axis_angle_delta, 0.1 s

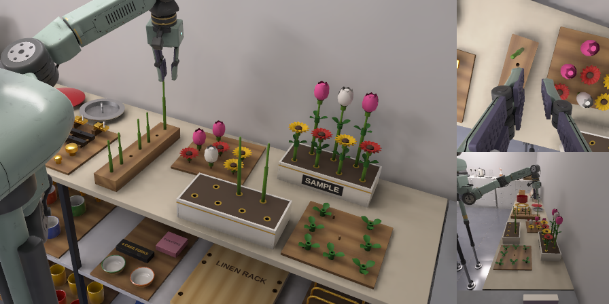R 846 7 237, 13 2 -99, 20 -98 1, 20. Base. Camera -257 -557 799, 79 27 -55, 35 -94 4

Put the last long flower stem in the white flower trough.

position: 1.8 2.5 -0.2; rotation: 0.57 -0.82 0.06 0.5
